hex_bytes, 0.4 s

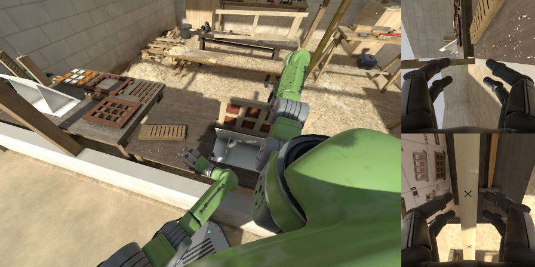R 405 534 617, -2 100 0, 29 0 96, 50, tips 18 -33 146, 18 33 146, -18 33 147, -18 -33 146. L -84 661 366, -80 22 56, 18 98 -13, 58, tips 18 37 146, 18 -37 146, -18 -37 146, -18 37 146. Base. Head -26 52. Camera 1548, 0 78 62, 100 0 0

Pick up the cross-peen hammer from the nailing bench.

8667E46477D57E47B999C800800800800800800800800800800800800800800800800800800898800800800800800800800800800800800800800800800800800
